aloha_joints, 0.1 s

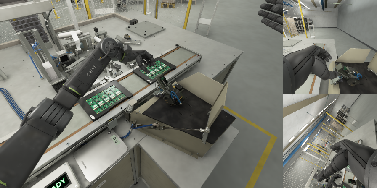R joints 26 59 13 126 73 -47 111, 496 -263 466, 42 90 15, 91 -40 -12, 81, tips 13 -10 103, 18 89 104, 3 89 105, -11 90 102, -24 88 86. L joints 60 15 -40 65 -101 61 -166, 648 -13 185, -22 -66 -72, -91 41 -10, 42, tips 13 -12 104, 18 -67 105, 3 -67 105, -11 -67 102, -23 -69 92. Torso joints 905. Camera 135 1 558, 68 3 -73, 5 -100 0
[1.054, 0.260, -0.697, 1.142, -1.768, 1.057, -2.890, 0.52, 0.013, -0.012, 0.104, 0.018, -0.067, 0.105, 0.003, -0.067, 0.105, -0.011, -0.067, 0.102, -0.023, -0.069, 0.092, 0.449, 1.038, 0.218, 2.205, 1.278, -0.814, 1.929, 1.00, 0.013, -0.010, 0.103, 0.018, 0.089, 0.104, 0.003, 0.089, 0.105, -0.011, 0.090, 0.102, -0.024, 0.088, 0.086, 0.905]

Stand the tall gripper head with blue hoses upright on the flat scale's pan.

[1.046, 0.235, -0.712, 1.119, -1.788, 1.023, -2.893, 0.58, 0.013, -0.010, 0.104, 0.018, -0.068, 0.105, 0.004, -0.068, 0.105, -0.011, -0.070, 0.102, -0.023, -0.071, 0.092, 0.450, 1.038, 0.216, 2.206, 1.277, -0.814, 1.930, 1.00, 0.013, -0.010, 0.103, 0.018, 0.089, 0.104, 0.003, 0.089, 0.105, -0.011, 0.090, 0.102, -0.024, 0.088, 0.086, 0.905]
